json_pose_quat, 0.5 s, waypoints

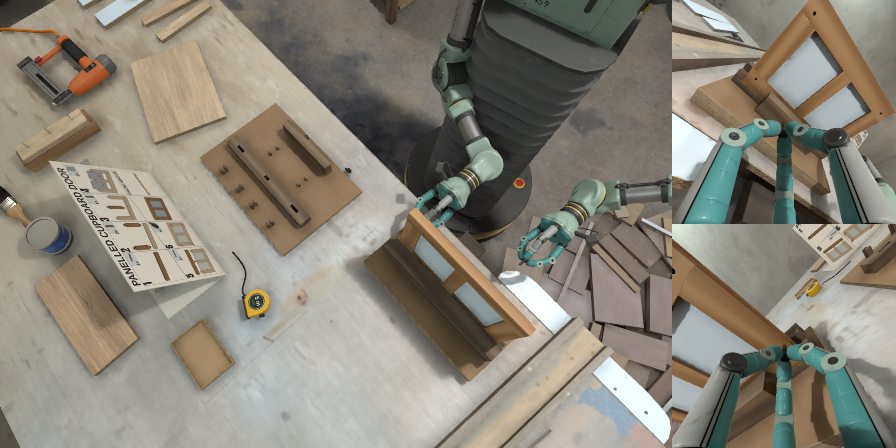R 570 -8 116, 97 -24 -8, -13 -22 -97, 7, tips 0 -10 146, 11 6 146, -10 6 146. L 506 258 124, 97 -24 -6, 0 -24 97, 7, tips 0 11 146, 11 -6 146, -10 -5 146. Base. Camera 983 67 1157, -25 -23 -94, -58 81 -4
{"right": {"position": [0.570, -0.008, 0.116], "rotation": [0.348, -0.519, 0.519, -0.584], "gripper": 0.007, "thumb": [0.000, -0.010, 0.146], "index": [0.011, 0.006, 0.146], "middle": [-0.010, 0.006, 0.146]}, "left": {"position": [0.506, 0.258, 0.124], "rotation": [0.486, 0.624, 0.376, 0.483], "gripper": 0.007, "thumb": [0.000, 0.011, 0.146], "index": [0.011, -0.006, 0.146], "middle": [-0.010, -0.005, 0.146]}, "base": [0.000, 0.000, 0.000]}

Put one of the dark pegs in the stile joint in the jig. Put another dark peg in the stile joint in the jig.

{"right": {"position": [0.583, 0.007, 0.096], "rotation": [0.350, -0.521, 0.516, -0.582], "gripper": 0.000, "thumb": [0.001, 0.005, 0.138], "index": [-0.007, -0.005, 0.134], "middle": [0.008, -0.004, 0.134]}, "left": {"position": [0.565, 0.279, 0.113], "gripper": 0.000, "thumb": [0.000, -0.002, 0.139], "index": [-0.006, 0.004, 0.134], "middle": [0.009, 0.005, 0.133]}}
